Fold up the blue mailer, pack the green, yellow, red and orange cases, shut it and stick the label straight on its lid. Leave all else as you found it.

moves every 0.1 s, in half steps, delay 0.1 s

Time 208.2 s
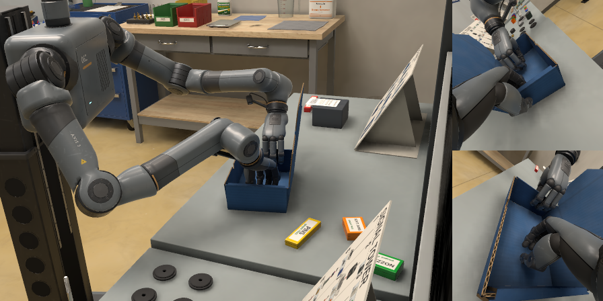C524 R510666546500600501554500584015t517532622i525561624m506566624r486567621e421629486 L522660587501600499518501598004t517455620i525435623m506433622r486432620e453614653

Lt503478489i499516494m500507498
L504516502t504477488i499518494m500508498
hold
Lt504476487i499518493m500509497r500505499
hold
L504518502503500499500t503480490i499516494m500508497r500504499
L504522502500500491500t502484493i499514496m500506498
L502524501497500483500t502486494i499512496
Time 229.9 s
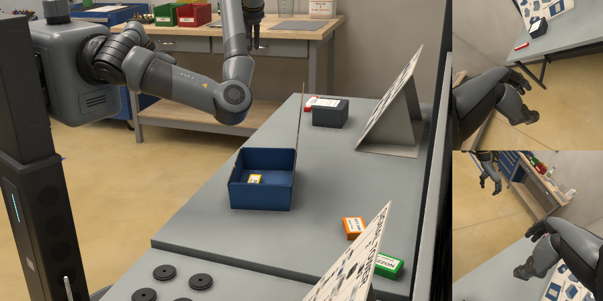C524 R508585624499600499498501600072t517502623i528591625m506591625r483591621e495598537 L437629699500600500404500472049t517486624i526421625m506420625r484420621e328609684

B515500499
L504502502500500500500 B530500498
B543500500
B550500500
L504504506 B551500500
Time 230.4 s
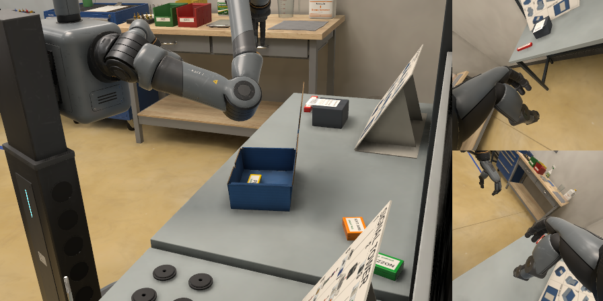C524 R516585632499600500498500600072t517502623i528590625m506591625r483591621e504598545 L445629707501600500404501472049t517486624i526421625m506420625r484420621e336610692

B545500500
B534500500
B518500500
B505500497
B499500487
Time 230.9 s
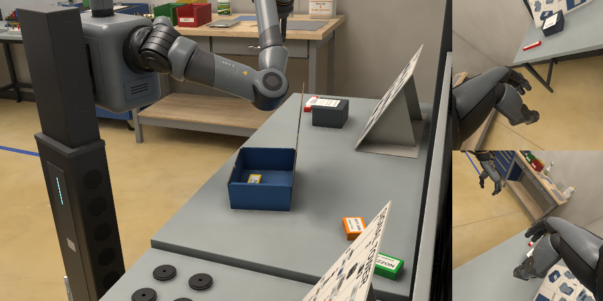C524 R533586648499600499498501600072t517502623i528590625m506591625r483591621e519598560 L461630723500600499404500472049t517486624i526421625m506420625r484420621e351609706

B499500473
R502500496 B500500460
L507502499 B500500449
B500500440
B500500433
